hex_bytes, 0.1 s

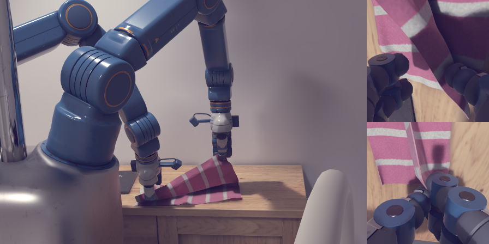R 92 375 1448, 0 100 0, 5 0 100, 0, tips 0 -4 116, 17 8 119, -17 7 119. L -112 453 1393, 2 86 51, -4 51 -86, 32, tips 0 28 116, 15 -27 117, -15 -27 117. Camera 496, -1 19 98, 100 5 0

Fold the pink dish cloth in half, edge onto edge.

800800800800800800FEA80080080080080080080080080080080580B78C80C7F9BEF8008007F3800800800800800800
